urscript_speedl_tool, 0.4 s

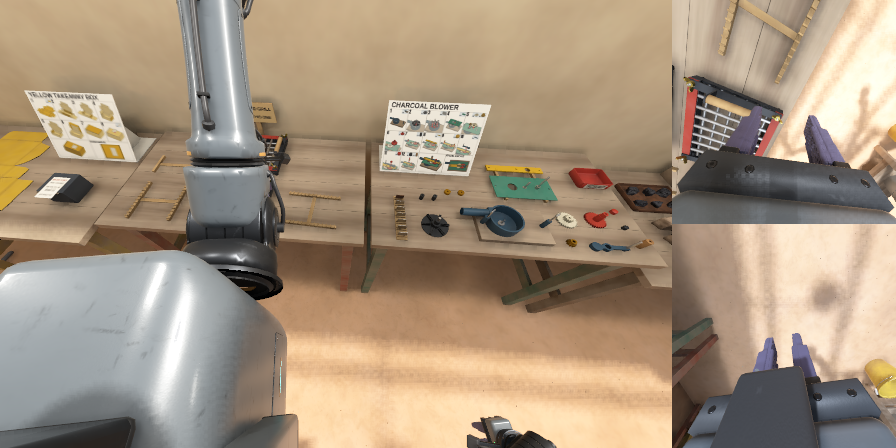R 404 838 -164, 0 100 -1, 9 -1 -100, 24. L -232 587 483, 0 100 0, 16 0 -99, 59. Base. Head 85 58. Camera 1609, 0 85 53, 100 0 0

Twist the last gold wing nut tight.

speedl(in_tool([0.000, 0.000, 0.000, 0.00, 0.00, 0.00]), a=5) # right
rq_move(190) # right
speedl(in_tool([0.044, 0.003, -0.044, 0.00, -0.01, 0.36]), a=5) # left
rq_move(96) # left
set_base([0.000, 0.000, 0.000])
set_head([0.00, 0.00])
